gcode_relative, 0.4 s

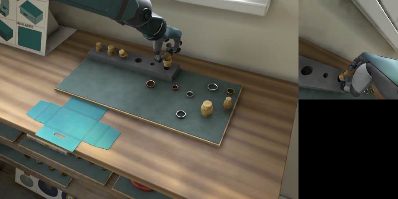R 729 -125 67, 0 0 -100, 98 -20 0, 6, tips 18 31 107, 18 61 108, 7 44 65. Camera 170 -525 584, 53 46 -71, 62 -79 -5

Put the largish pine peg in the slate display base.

G91 G1 X-2.1 Y0.1 Z-6.2 A0.0 B0.0 C0.0 S0.0
